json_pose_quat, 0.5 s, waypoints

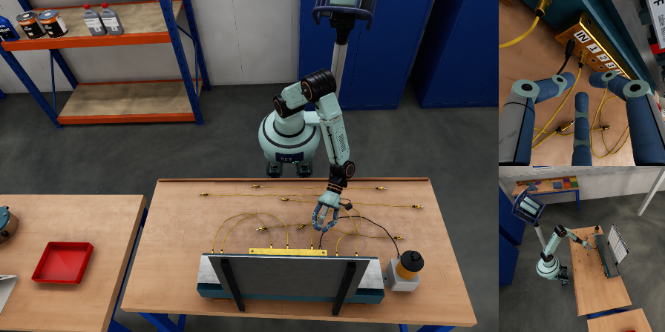R 559 112 103, 78 -37 -50, -15 -89 43, 20, tips 0 -18 147, 16 9 147, -15 9 146. Base. Camera 1204 -18 1310, -62 -11 -78, -6 99 -10
{"arm": {"position": [0.559, 0.112, 0.103], "rotation": [0.230, 0.866, 0.031, 0.444], "gripper": 0.020, "thumb": [0.000, -0.018, 0.147], "index": [0.016, 0.009, 0.147], "middle": [-0.015, 0.009, 0.146]}, "base": [0.000, 0.000, 0.000]}

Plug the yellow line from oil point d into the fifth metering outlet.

{"arm": {"position": [0.519, 0.064, 0.073], "rotation": [0.313, 0.861, -0.155, 0.370]}}
